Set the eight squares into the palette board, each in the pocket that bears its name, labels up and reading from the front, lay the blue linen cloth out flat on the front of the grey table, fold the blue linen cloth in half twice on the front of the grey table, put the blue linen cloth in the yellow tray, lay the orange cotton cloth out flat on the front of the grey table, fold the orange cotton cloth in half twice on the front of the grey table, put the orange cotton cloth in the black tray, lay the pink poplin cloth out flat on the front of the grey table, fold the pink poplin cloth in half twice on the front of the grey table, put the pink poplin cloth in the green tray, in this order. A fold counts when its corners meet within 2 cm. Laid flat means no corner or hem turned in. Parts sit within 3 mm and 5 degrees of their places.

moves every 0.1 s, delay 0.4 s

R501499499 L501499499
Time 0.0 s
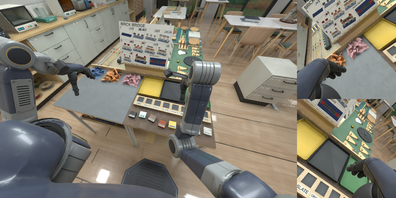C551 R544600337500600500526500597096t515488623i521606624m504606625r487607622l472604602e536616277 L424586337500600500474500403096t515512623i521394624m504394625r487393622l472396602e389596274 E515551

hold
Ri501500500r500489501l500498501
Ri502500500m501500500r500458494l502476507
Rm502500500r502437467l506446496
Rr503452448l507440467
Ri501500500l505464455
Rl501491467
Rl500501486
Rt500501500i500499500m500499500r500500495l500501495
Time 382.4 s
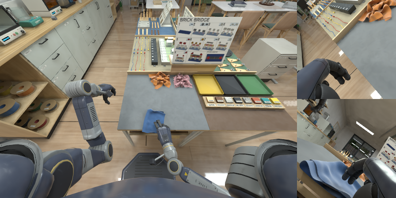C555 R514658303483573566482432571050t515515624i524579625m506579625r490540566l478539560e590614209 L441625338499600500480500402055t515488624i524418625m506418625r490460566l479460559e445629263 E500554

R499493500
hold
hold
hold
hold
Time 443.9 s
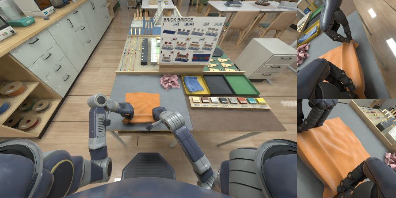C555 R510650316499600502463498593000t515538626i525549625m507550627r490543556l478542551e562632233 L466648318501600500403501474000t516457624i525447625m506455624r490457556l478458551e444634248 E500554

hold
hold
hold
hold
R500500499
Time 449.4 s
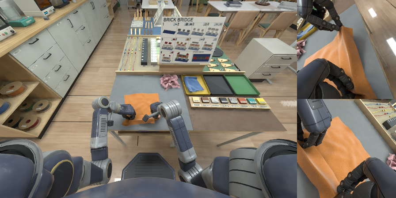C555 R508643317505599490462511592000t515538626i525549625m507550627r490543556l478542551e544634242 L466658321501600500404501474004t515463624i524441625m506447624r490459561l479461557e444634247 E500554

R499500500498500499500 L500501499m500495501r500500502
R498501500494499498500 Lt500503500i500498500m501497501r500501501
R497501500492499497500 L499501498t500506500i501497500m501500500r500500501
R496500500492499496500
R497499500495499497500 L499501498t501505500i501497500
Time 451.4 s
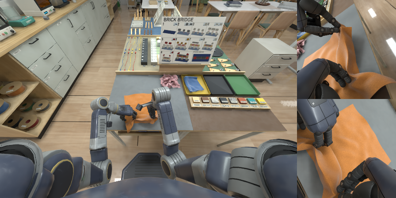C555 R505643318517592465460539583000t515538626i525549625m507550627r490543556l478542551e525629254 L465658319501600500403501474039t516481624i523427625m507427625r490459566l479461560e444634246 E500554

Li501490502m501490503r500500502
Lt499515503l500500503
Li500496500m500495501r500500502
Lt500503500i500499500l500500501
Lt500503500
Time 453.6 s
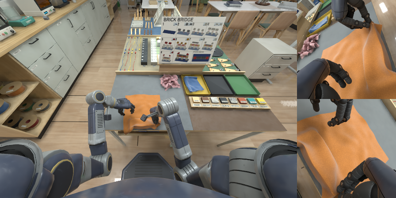C555 R509646309512596474461529588000t515538626i525549625m507550627r490543556l478542551e540633243 L463647326501600500409501459037t515479625i524428625m506427626r490460566l479461560e443633253 E500554

R504503490504501502500 L497493514500489501500
R502502493503500502500 L498496510500493501500
R501501496 L499498505501496500500
R501500498
hold
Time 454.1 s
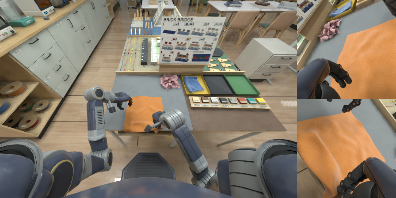C555 R512648303507598483462518591000t515538626i525549625m507550627r490543556l478542551e559633236 L460643336501600500423501436037t515479625i524428625m506427626r490460566l479461560e443632258 E500554

L500499499500500500500
hold
Rt501514495i497494498m498492496
Rt501507497i499501500m499500497r500499502l500499501
Rt500495499i501512501m500512499r500499504l501498505
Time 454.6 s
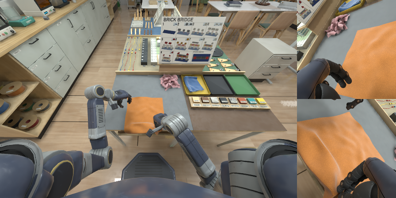C555 R513648301506599486461515591000t515538626i525549625m507550627r490543556l478542551e564632234 L459642339501600501428501431037t515479625i524428625m506427626r490460566l479461560e443632259 E500554

Rt500487499i500519500m500514498r500498508l501497506
Rt500485500i500517500m500517500l501498506
Rt500491500i499511499m500510500r500499504
Rr500500502
Rr500500502l500500501
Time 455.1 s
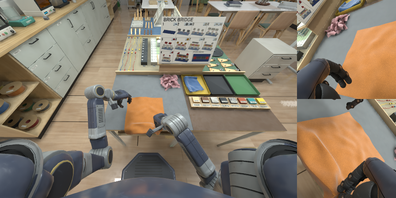C555 R513648301506599486461515591000t515538624i525552626m506553625r490542558l478541553e564632234 L459642339501600501428501431037t515479625i524428625m506427626r490460566l479461560e443632259 E500554

Rl500500501
hold
hold
hold
hold
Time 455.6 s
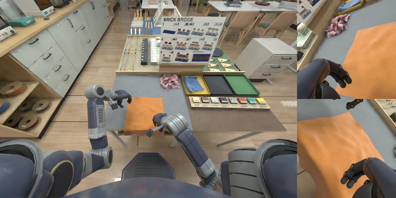C555 R513648301506599486461515591030t515524624i524570625m506569625r490540565l479539559e564632234 L459642339501600501428501431037t515479625i524428625m506427626r490460566l479461560e443632259 E500554

hold
R501494500502500501500
R502487502504500501500
R504482507506500502500
R506480514507501503500
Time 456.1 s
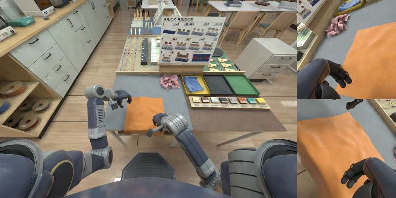C555 R513648301506599486461515591030t515524624i524570625m506569625r490540566l479539559e564632234 L459642339501600501428501431037t515479625i524428625m506427626r490460566l479461560e443632259 E500554

R507486522506502502500
R507495527504503501500
R508500530502503501500
R508501532502503501500
R508501532502503500500
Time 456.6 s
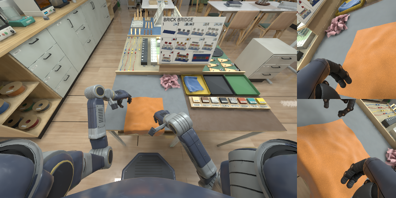C555 R514641305502600494462507592030t515524624i524570625m506569625r490540566l479539559e562632234 L459642339501600501428501431037t515479625i524428625m506427626r490460566l479461560e443632259 E500554

R508502531502503500500
R507501528502503501500e472498513
R506500524502503501500
R504500517
R504500511
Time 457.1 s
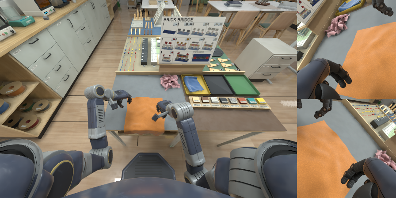C555 R518641322501600498467502594030t515524624i524570625m506569625r490540566l479539559e548634239 L459642339501600501428501431037t515479625i524428625m506427626r490460566l479461560e443632259 E500554

R502500505501501500500
hold
hold
hold
R499501502 L501501502500498500500t500496499i500501500m500502499
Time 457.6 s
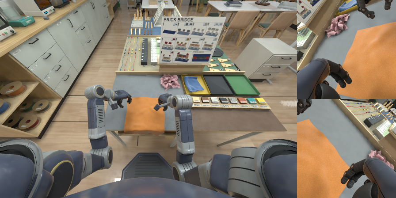C555 R521641334499600500470500595030t515524624i524570625m506569625r490540566l479539559e536632246 L459642339501600501428501431037t515479625i524428625m506427626r490460566l479461560e443632259 E500554

R498504507 L503504505500495500500t501489498i500505499m500506498r500500498l500500498
R496507512 L506506509500492500500t500496500i500501500m500502500r500500499l500500499
R495508516 L507508512500489500500t501491498i500505499m500505499r500500498l500500498
R496509519 L509509515500487500500t499504501i500500501m500499501r500500501l500500501
R496510519 L509509515501487500500
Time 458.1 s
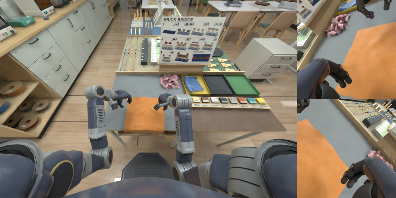C555 R521642335499600501471499596030t515524624i524570625m506569625r490540566l479539559e536632246 L459642339501600501429501430035t515478625i524428625m506428625r490460566l479461560e443632259 E500554

R495510519 L508509514501487500500m500498501
R495510519 L507509512500487500500t500502500
R495512518 L506511511500489501500
R495515516 L506512511501491501500
R496516511 L505515508501495500500
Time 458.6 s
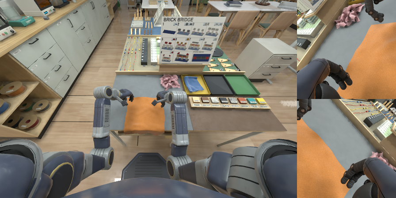C555 R519647344499600500471500596030t515524624i524570625m506569625r490540566l479539559e531631251 L463647347501600500444501417028t515474624i524431626m506431625r490460565l479461559e444632259 E500554

R497516505 L504516505
R498512502 L501513502
R499508500 L500509501
hold
R500501499
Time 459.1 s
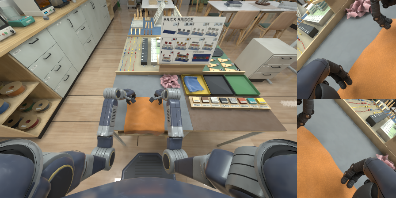C555 R516654353499600500471500596030t515524624i524570625m506569625r490540566l479539559e527629256 L466653353500600501461501408030t515476624i524430626m506431625r490460566l479461560e445632259 E500554

Re496499500 L500500499
hold
hold
R501502501 L500500502i500500499
R501502504 L500501504
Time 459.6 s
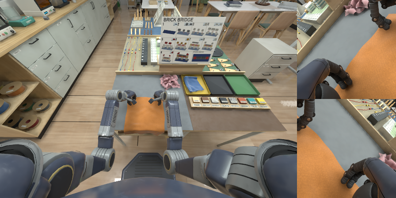C555 R515658354499600501471499596030t515524624i524570625m506569625r490540566l479539559e527629256 L466658354500600501460501408030t515476624i524431626m506431625r490460566l479461560e445632258 E500554

R501502507 L499501508
R501501510 L499500511
R501502511 L499500513
R501502512t500501500 L498499513
R502502512 L498499512
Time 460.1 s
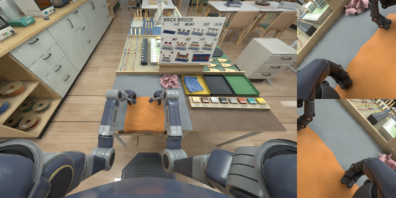C555 R515658355499600500471499596031t515524624i524570625m506569625r490540566l479539559e526628257 L466658355500600501460501408030t515476624i524431625m506431625r490460566l479461560e445632259 E500554

R502502513 L499499513
R501502513 L499499513
R501502513t500502500 L498499513
R500502512 L498499513
R500502513 L499499513
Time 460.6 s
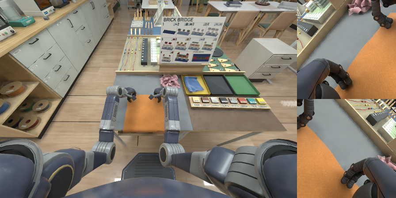C555 R516658362499600500471500596031t515524624i524570625m506569625r490540566l479539559e523626263 L465658362500600501460501408030t515476624i524431625m506431625r490460566l479461560e445630266 E500554

R500502512 L500500512
R500502510m500501501 L500500510
R500502507 L500500507
R501502504 L500500504
L500500502
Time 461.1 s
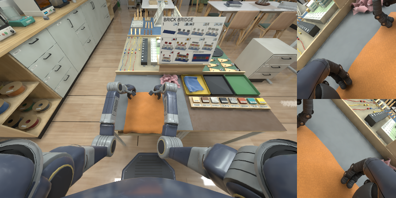C555 R515658369499600500471500596030t515524624i524570625m506569625r490540566l479539559e521622269 L465658369500600501460501408030t515476624i524431625m506431625r490460566l479461560e445628272 E500554

Rt499501500
hold
hold
R500502501 L500500501
R500502504 L499500504
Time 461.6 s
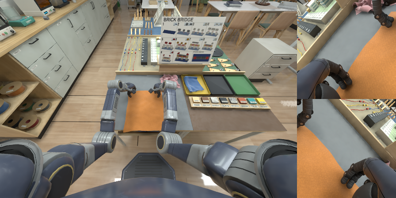C555 R515658373499600500471499596030t515525624i524570625m506569625r490540566l479539559e520621272 L464658373500600501460501408030t515476624i524431625m506431625r490460566l479461560e445626275 E500554

R500502506m500502500 L499500508
R500501507 L500500511
R500501508 L500500511
R500501508 L500500510m500499500
R499501505 L499500507
R499502502 L499500504
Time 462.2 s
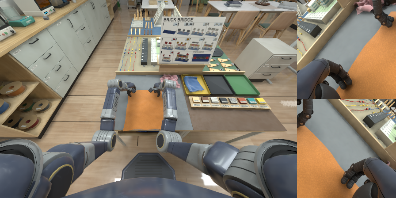C555 R515658374499600501471499596030t515525624i524570625m506569625r490540566l479539559e520620274 L464658375500600501460501408030t515476624i524431625m506431625r490460566l479461560e445625277 E500554

Rt501500500 L500500501
hold
Rm500500501 Lt499499501
hold
R500501499
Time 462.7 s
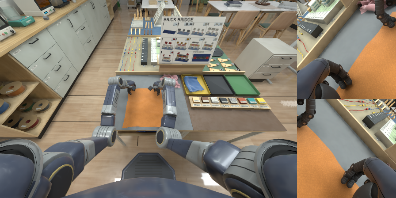C555 R514658378499600500471499596030t514525624i524570625m506570625r490540566l479539559e520618277 L464658380500600501460501408030t515476624i524431625m506431625r490460566l479461560e445623281 E500554

R501496498t501500500 L500495498
R501490496 L499489496t500500499
R502481493m500499499e494498498 L499481492
R502475488501500500500m500499499 L499476486501499500500m500501500
R502477480504502501500 L499478479503498499500
R502484473507503501500 L499483472506496498500
R502489469508503502500 L499487468508495497500
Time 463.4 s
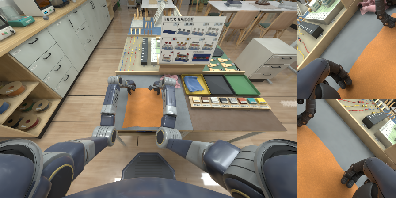C555 R515656377499600500471499596031t515525624i524570625m506570626r490540566l479539559e520618276 L464656379500600501460501408030t514475625i524431625m506430625r490460566l479461560e445623281 E500554

R502492467508504502500 L499490466508495497500
R503494466508504502500 L499493466508495498500
R503494466508504502500 L499493466508495498500
R503493466508504502500 L499493466507496498500
R502492466508503502500 L499493466507496497500
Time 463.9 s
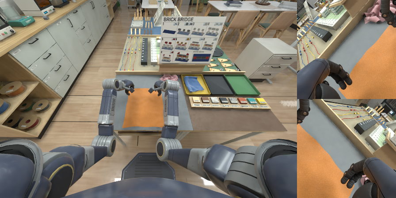C555 R516646366498599510474490596030t515525624i524570625m506569625r490540566l479539559e521624264 L463645367503599510466510407029t515475624i524431625m506431625r490460566l479461560e445629269 E500554

R502492466508503502500 L499493466508495497500
R503493465508504502500 L499493466508495498500
R503496465508504502500 L499496465508495498500
R503500465509504501500 L499499464509495498500
R502503465510504501500e562481487 L499502464510495499500
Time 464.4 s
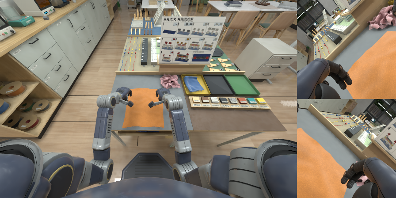C555 R517642349496596526482473595030t515525624i524570625m506569625r490540566l479539559e540633243 L462641350506597525475526407029t515475624i524431625m506431625r490460566l479461560e445634245 E500554

R501505465510504501500 L499504464511495499500
R501506466510504501500 L499506464511495499500
R502507466510504501500 L500507464511495499500
R502506466510504501500 L501507464511495499500
R501506466510504501500e520486499 L501507464511495499500
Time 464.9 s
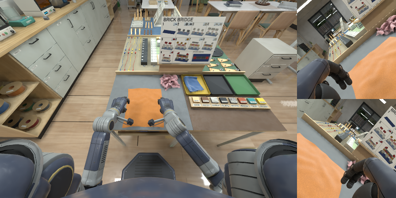C555 R518640330496590543490457590030t515525624i524570625m506569625r490540566l479539559e576628231 L461639332506591542485542411029t515475624i524431625m506431625r490460566l479461560e443628214 E500554

R501506469510504501500 L501507467510495499500
R501506474509504501500 L501507472509495499500
R501505481506503501500 L501505480507497499500
R500503489504502500500 L499502487504498499500
R500501495 L498500494
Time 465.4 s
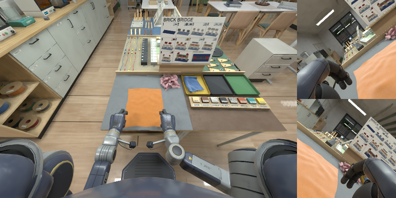C555 R519643312498580560496440580030t515525624i524570625m506569625r490540566l479539559e592619227 L461642313503580560495560420029t515475624i524431625m506431625r490460566l479461560e451606185 E500554

hold
hold
hold
hold
hold
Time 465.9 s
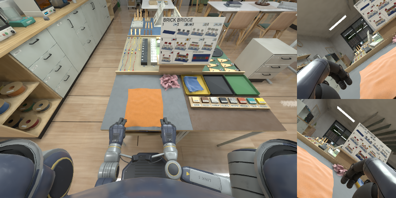C555 R519645304500573568500432573030t515525624i524570625m506569625r490540566l479539559e594617228 L461644303500573568500568427029t515475624i524431625m506431625r490460566l479461560e458595179 E500554

R499500501 L499501501
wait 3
R500503500t500491500i500508500m500509500 L499503500t500509500i500491500m500491500
R500507500t500483500i500517500m500517500 L498507500t500518500i500483500m500482500
R500513499t500484500m500515500 L499513500
R500518498 L499517501i500492500
